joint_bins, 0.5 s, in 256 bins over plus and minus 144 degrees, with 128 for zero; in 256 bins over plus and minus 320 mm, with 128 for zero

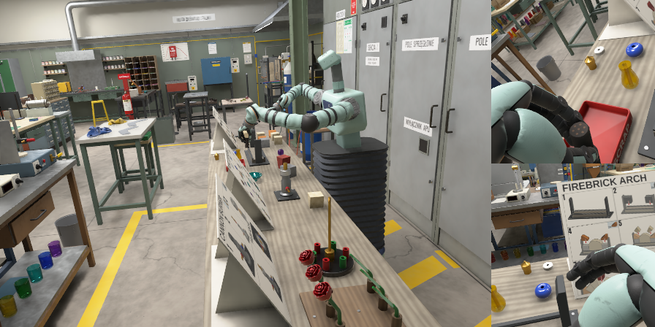R joints 43 98 -37 141 52 -51 147, 459 -224 202, 37 68 -64, 88 -48 0, 61, tips 12 2 105, 20 76 105, 6 76 106. L joints 77 54 -52 77 116 -76 27, 608 153 169, -17 -21 -96, -82 58 2, 11, tips 14 -26 104, 20 -50 105, 5 -49 105. Torso joints 243. Base. Camera 726 2015 629, -5 -95 -30, -99 8 -8

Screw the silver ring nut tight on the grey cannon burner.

128 128 128 128 128 128 128 194 128 128 128 128 128 128 128 128 128 138 112 113 118 99 126 170 0 128 128 128 128 128 128 128 128 128 128 128 128 128
